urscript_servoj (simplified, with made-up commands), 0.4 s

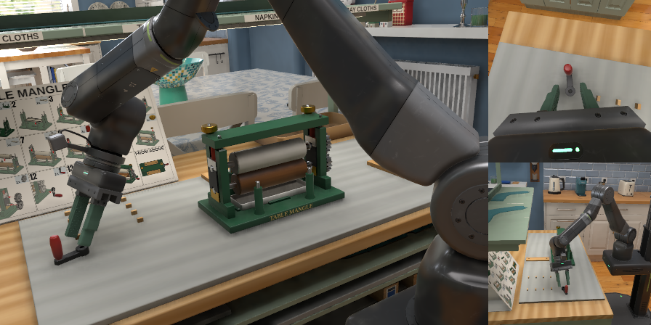R joints -36 51 67 35 56 92, 535 405 830, -13 49 -86, 96 26 0, 40. Torso joints 376. Base. Camera -240 480 1184, 84 -44 -32, -49 -87 -7
servoj([-0.6225, 0.8867, 1.1622, 0.6038, 0.9837, 1.6121])
rq_move(162)
set_torso([0.376])
set_base([0.000, 0.000, 0.0000])

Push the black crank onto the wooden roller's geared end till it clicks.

servoj([-0.6196, 0.9036, 1.1634, 0.6085, 0.9732, 1.5996])
rq_move(171)
set_base([0.000, 0.000, -0.0004])
